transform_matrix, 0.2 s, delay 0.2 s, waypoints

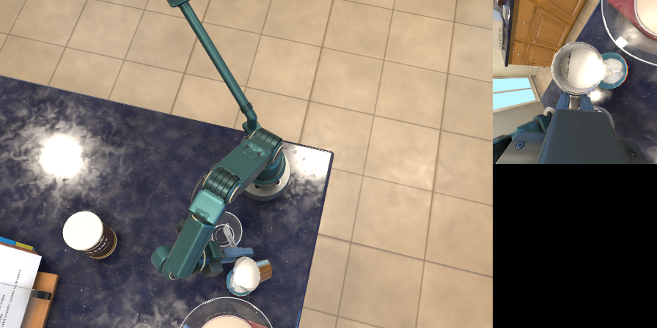R 160 176 94, -67 20 -71, 72 -6 -70, 17. Camera 250 354 1237, -17 -31 -94, -86 51 -1
matrix: 0.181 0.716 -0.674 0.160 0.978 -0.055 0.203 0.176 0.108 -0.696 -0.710 0.094; gripper: 0.017

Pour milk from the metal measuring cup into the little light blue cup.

matrix: 0.180 0.723 -0.667 0.161 0.977 -0.054 0.205 0.176 0.112 -0.689 -0.716 0.094; gripper: 0.000
